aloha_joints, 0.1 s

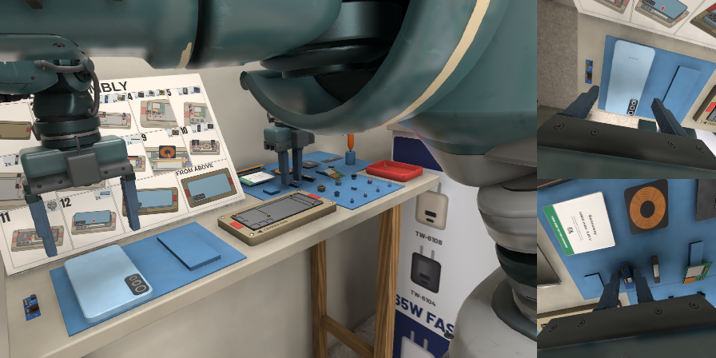R joints 81 28 -94 93 -98 83 -115, 470 -93 21, 0 0 -100, 1 -100 0, 26. L joints 86 79 -92 122 -94 86 43, 362 341 74, 0 0 -100, 1 -100 0, 92. Torso joints 381. Base. Camera -116 395 271, 77 -56 -31, -60 -80 -6
[1.500, 1.376, -1.604, 2.125, -1.640, 1.493, 0.758, 0.83, 1.422, 0.483, -1.635, 1.616, -1.709, 1.448, -2.003, 0.23, 0.381, 0.000, 0.000, 0.000]

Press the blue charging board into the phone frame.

[1.500, 1.376, -1.604, 2.124, -1.640, 1.493, 0.758, 0.83, 1.417, 0.482, -1.638, 1.613, -1.713, 1.443, -2.004, 0.23, 0.381, 0.000, 0.000, 0.000]
